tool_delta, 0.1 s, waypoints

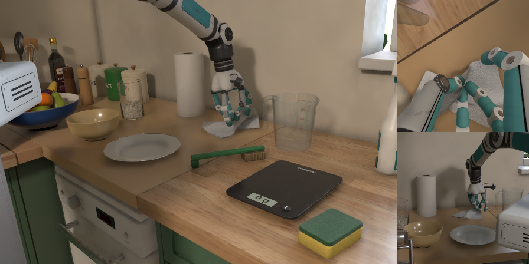R 95 333 1106, 16 99 -6, -78 16 61, 4, tips 0 -9 147, 53 -17 147, 7 8 147, -6 8 148, -52 -17 146. Camera 390, -2 32 95, 100 5 0

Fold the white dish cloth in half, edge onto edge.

R505503498489504511496t500503499i500500500m496496497r503496497l500500500
